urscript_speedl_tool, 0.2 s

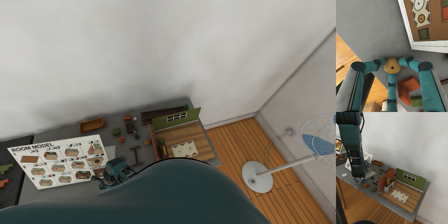R -286 906 102, 0 100 0, 68 0 73, 36, tips 0 -25 152, 24 14 152, -23 13 152. Base. Camera 922, 0 83 55, 100 0 0

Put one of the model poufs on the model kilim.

speedl(in_tool([-0.002, 0.003, -0.108, 0.02, 0.15, 0.04]), a=5)
rq_move(218)
set_thumb([0.000, 0.000, 0.000])
set_index([0.000, 0.000, 0.000])
set_middle([0.000, 0.000, 0.000])
set_base([0.000, 0.000, 0.00])
